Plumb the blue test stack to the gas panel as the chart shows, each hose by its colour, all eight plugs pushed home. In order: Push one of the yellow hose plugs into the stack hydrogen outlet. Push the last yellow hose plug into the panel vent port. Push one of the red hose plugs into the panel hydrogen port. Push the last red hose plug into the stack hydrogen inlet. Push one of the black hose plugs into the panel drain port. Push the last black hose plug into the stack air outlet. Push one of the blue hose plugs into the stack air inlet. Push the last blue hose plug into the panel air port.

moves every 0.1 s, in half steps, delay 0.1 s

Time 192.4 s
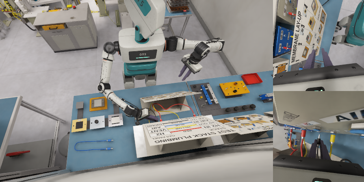C563 R535749313578561486438578493014e429720373 L580695376487599493452500588028e639661424

R512512502
R514514501
R513512500
R510510500
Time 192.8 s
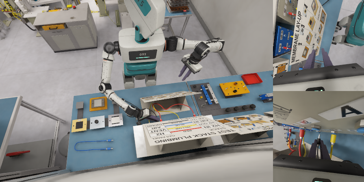C563 R537751313578561486438578493014e431721373 L580695376487599493452500588028e639661424

R507508501
hold
hold
hold
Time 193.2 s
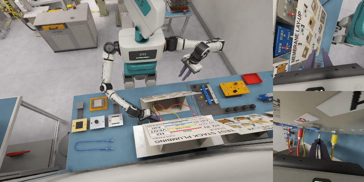C563 R539753313578561486438578493014e432721373 L580695376487599493452500588028e639661424

hold
R504496501
R508492499
R508492499
R504496498
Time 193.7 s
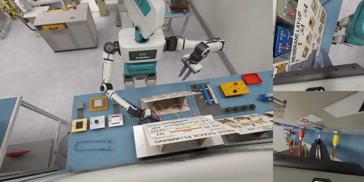C563 R540752313578561486438578492014e433721372 L580695376487599493452500588028e639661424

R501498496
R501500496
R501500496
R502500494
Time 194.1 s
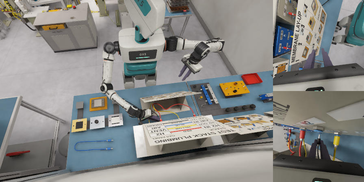C563 R541751313578561486438578493014e434720372 L580695376487599493452500588028e639661424

R501498493
R500500490
R500500490
R501500486
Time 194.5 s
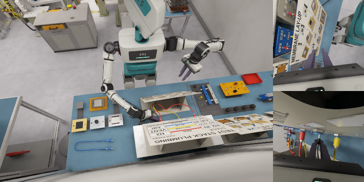C563 R541751312578561487438578492014e435720371 L580695377487599493452500588028e639661424

R501500483498502499500
R500500497498502499500
hold
hold
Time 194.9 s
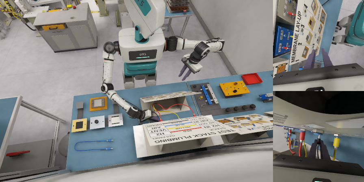C563 R541751312578561487438578493014e435720371 L580695377487599493452500588028e639661424

R500500497
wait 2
R498500499
R499500502
R497500503
R497498503
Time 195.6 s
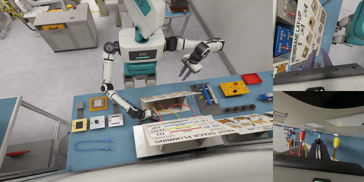C563 R541751312578561487438578493014e434720372 L580695376487599493452500588028e639661424

R496498502
hold
R498500499
R499502494
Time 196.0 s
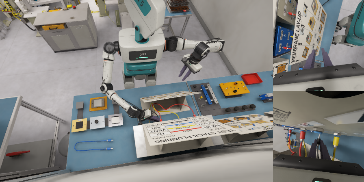C563 R540751312578561487438578493014e434720372 L580695376487599493452500588028e639661424

R501500493
R502500491
R500500490
R502500488
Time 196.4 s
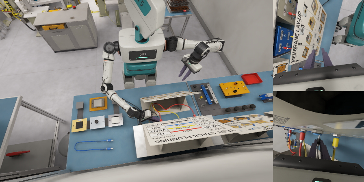C563 R540751311579561487438578493014e435720371 L580695377487599493452500588028e639661424

R503502487
R503502490
R503502490
hold
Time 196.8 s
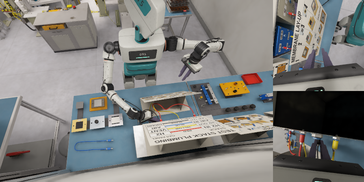C563 R540751309579561487438578493014e436719371 L580695377487599493452500588028e639661424

hold
hold
R502502491
R503502487
R504502483
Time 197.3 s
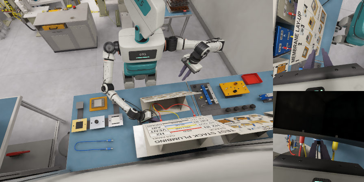C563 R540751309579561487438578493014e436719370 L580695377487599493452500588028e639661424

R504502480
R504502480
R505502478
R505502481
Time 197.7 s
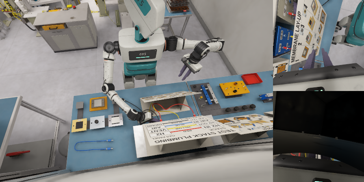C563 R541751307578561488438578493014e438718370 L580695377487599493452500588028e639661424

R504502480
R505502478
R505502475
hold
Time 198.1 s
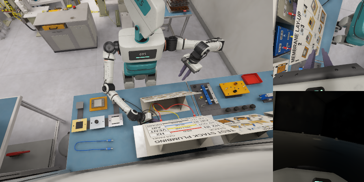C563 R541751307578561489438578493014e439718369 L580695377487599493452501588028e639661424

R503502474496506499500
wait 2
R502502478
R502502481
R501502486
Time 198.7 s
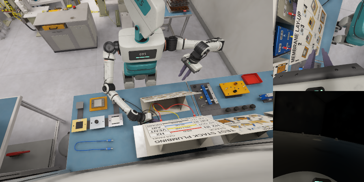C563 R541751307578561489438578493014e439718369 L580695377487599493452501588028e639661424

R502502488
R501502493
R500502497
R500502500
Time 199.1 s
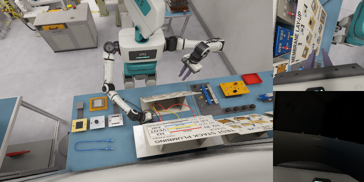C563 R541751307578561488438578493014e438718370 L580695377487599493452500588028e639661424

R499502504
hold
hold
hold
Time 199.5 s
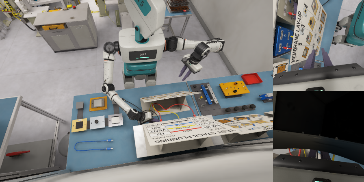C563 R541751307578560486438578493014e437719370 L580695376487599493452500588028e639661424

R500500500
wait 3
R499500502500500500515
R497500503500500500509
hold
hold
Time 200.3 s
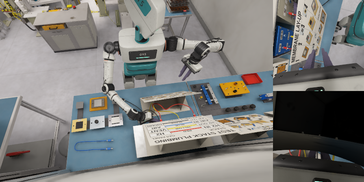C563 R541751307578560486438578493014e437719370 L580695376487599493452500588028e639661424

hold
hold
hold
hold
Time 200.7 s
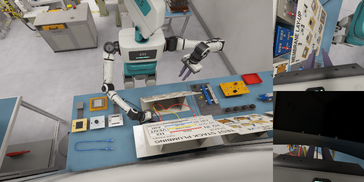C563 R541751308578561486438578493023e437719370 L580695376487599493452500588028e639661424

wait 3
R501500498
hold
hold
R485490503 L480504502500506500503
R468476505 L459506503499512502500
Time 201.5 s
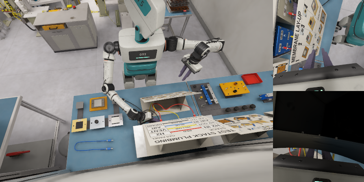C563 R541751307578561486438578493023e437719370 L580695376487599493453500588028e639661424

R448462506 L433510502500520503500
R438452509 L418512502500526503500
R432450507 L411514504499528504496
R433448502 L410516506499528504500e467480442
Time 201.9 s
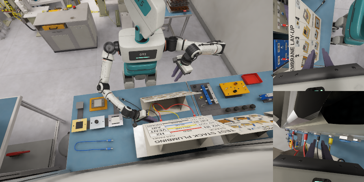C563 R529742309578561486438578493023e428718371 L564698377485599495468500595031e636659415

R433446499 L412516506499526504500
R433448497498498499500 L412516506499526504500
R434452498496496499500 L411516504499528504500
R439460499492492501500 L411514504498528506500
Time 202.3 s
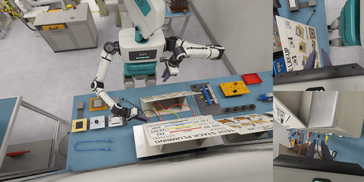C563 R514731308579560486438578492023e417714373 L545701378482598498488500599026e627654400

R442468499484488500500 L412516503499528507500
R443474500480484499500 L413518501501526506500e438494444
R446480500476480501500 L414524497499524504500
R446480500475480502500 L417528494499524504500
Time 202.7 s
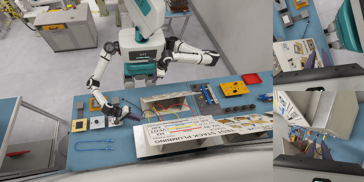C563 R501723308580558486440576476023e409711375 L525705378479598502509500600026e613653386

R446480500476480501500 L422534490501522506500
R448482501476480501500 L424538489501520506500
R448482501474480500500 L423540486501520506500
R446480500474480500500 L421540486501520506500e435520469
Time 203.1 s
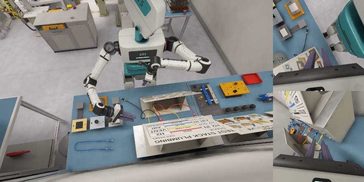C563 R489719308582556487445569452023e403709378 L507713375477597506525500597026e598656375

R446482500475480502500e477484509 L422540488501520506500
R448482501475482502500 L425540487501520506500
R449486502474480500500 L426540486501520506500
R451490503474480500500 L426542486501520506500
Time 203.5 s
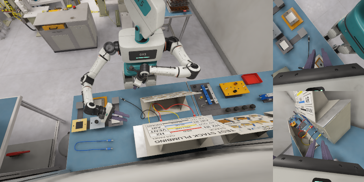C563 R477715309583554488454557432023e398706380 L490722373475596512540500591026e583661369

R452496505475480502500 L428546487501518506500
R455500507475480502500 L433550487499518504500
R458502507474480500500 L443558484499514504500
R455504507474482500500 L453568482502512504500e457536498
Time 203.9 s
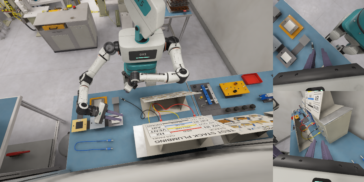C563 R467714310585552491465542416023e395705382 L474732370474595516553500585026e568669366

R457504508475482502500 L458572481502510504500
R457504508475480502500 L463572482500508503500
R457504508476480501500 L470560486499506504500
R457504508474480500500 L479542488500504503500
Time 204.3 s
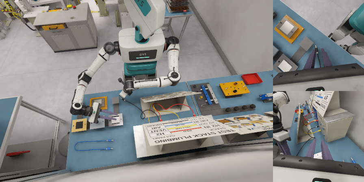C563 R457715312586551493478524405023e393705385 L465748366474594520560500580026e558678366

R457504508473480501500 L489520494499502502500
R458504507476482501500
R466502506480484502500
R476502504486488501500 L501500498500500500500
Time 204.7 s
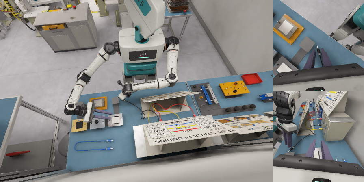C563 R448716314587549496492506400023e391705386 L463752365473594520561501579026e555682367

hold
R497502500
R500500500500500500500
R500500500
L500502500
L501508498500498500500
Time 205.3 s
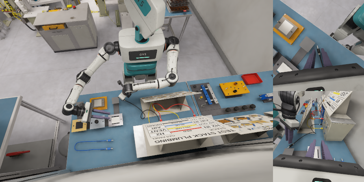C563 R446716314587549497496501400023e391704386 L463752365473594520561501579026e555682367

L504518495500496500500
L505528494500492500500
L504536495500490500500
L501538498
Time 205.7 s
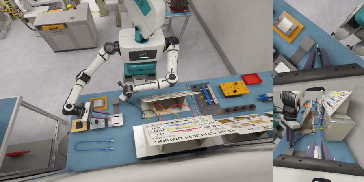C563 R446716314587549497496501400023e391704386 L464756364472594519558501581026e556684367

L499538502500496500500
L496530502
L496522502
hold
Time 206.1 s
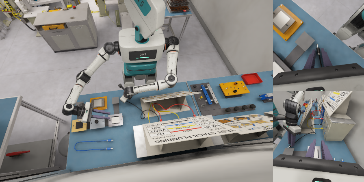C563 R446716314587549497496501400023e391704386 L464763364472594518555501583026e556688368

L499504502
Le500492500
L500500500
hold
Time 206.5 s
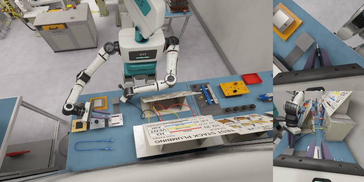C563 R446716314587549497496501400023e391704386 L463765364472594518555501583026e555689368

hold
L500502500
L500504500
L500508500
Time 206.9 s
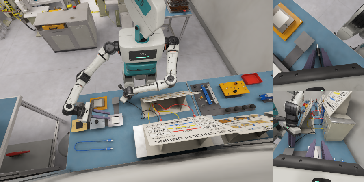C563 R446716314587549497496501400023e391704386 L463765364472594518555501583026e555688368

L500508500
L500500500
hold
hold
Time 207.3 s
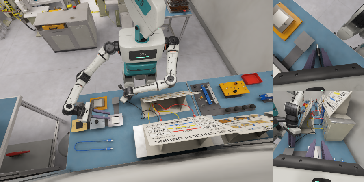C563 R446716314587549497496501400023e391704386 L464766364472594518555501583026e555689368

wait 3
L500500500500500500474
hold
L500502500
hold
L500502500
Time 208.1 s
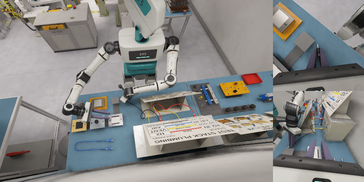C563 R446716314587549497496501400023e391704386 L463766364472594518555501583014e555689368

hold
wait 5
L503486500
L503468500
L506448499
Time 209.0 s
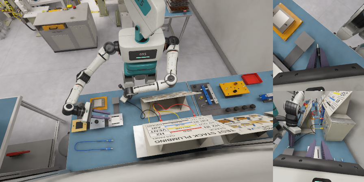C563 R446716314587549497496501400023e391704386 L464764364472594518555501583014e555688368

L508436499502498501500
L507428498502496501500
L505428497502494501500e512460495
L504428495502492501500
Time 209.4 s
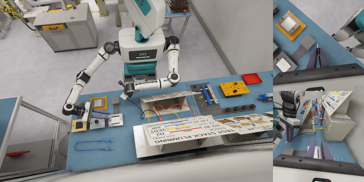C563 R446716314587549497496501400023e391704386 L465749364470594518554501584014e558682367

L501428496500492503500
L501430496502492504500
L502432494503490503500
L505438491502486504500e516464500
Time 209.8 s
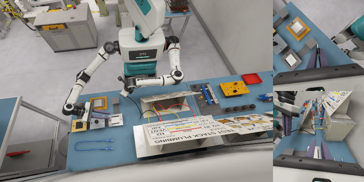C563 R446716314587549497496501400023e391703386 L466734363467593516548502588014e561674366

L504446485502480507500
L507454479502476510500
L508458475502472510500
L509462474502470510500
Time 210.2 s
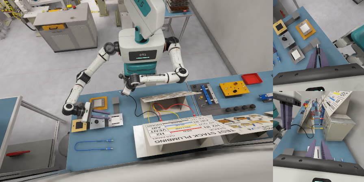C563 R446716314587549497496501400023e391705386 L467722359460591511533503594014e566668366

L507462472502472510500
L507462472501472508500
L509462474500470510500
L509460474501470511500
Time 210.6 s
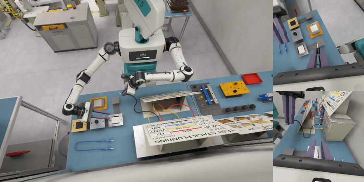C563 R446716314587549497496501400023e391705386 L469714353452588502511503599014e573665367

L507460472501472511500
L507460472502472510500
L509460471502470510500
L510464469500470510500e523476506
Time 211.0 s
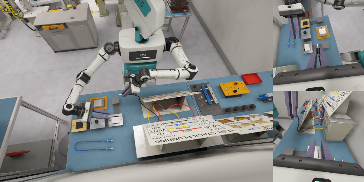C563 R446716314587549497496501400023e391705386 L472705347445583492488502599014e579662368

L512468466497472510500
L516472461495472509500
L517478457494470508500
L517478454494470508500
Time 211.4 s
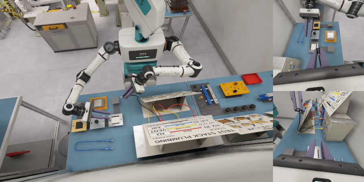C563 R446716314587549497496501400023e391703386 L475698339443579477466503594014e584658370

L518478456494472508500
L518478456492472509500
L518478456492470509500
L520478457494470508500e506480508
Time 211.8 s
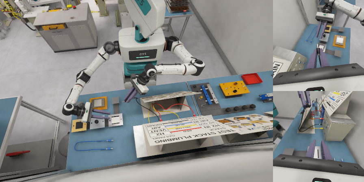C563 R446716314587549497496501400023e391704386 L479693330445573460446505584014e588655371

L520478457492470506500
L520476454491470508500
L521478455492472509500
L523478454494472508500
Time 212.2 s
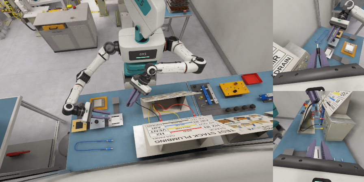C563 R446716314587549497496501400023e391704386 L484688320451567444428505569014e588652372

L523478454494470508500
L521478455492470509500
L523478457491470508500e490486502
L529478459492470506500
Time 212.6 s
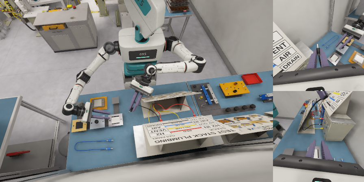C563 R446716314587549497496501400023e391704386 L489684310461561431414503551014e587650372

L534476458493470505500
L545476462495470503500
L555476462495470503500
L562476463494470501500
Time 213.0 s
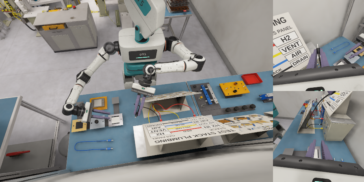C563 R446716314587549497496501400023e391704386 L498678302476557421405502530014e585648373

L563476464496470499500e498482506
L562476463494468501500
L562474463494468501500
L563476464496470499500
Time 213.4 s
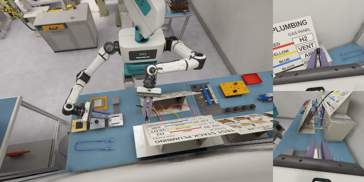C563 R446716314587549497496501400023e391704386 L512673294495553416400502507014e585645374

L562476466494470501500e492486504
L551480472494476501500
L537486481497482500500
L519494490
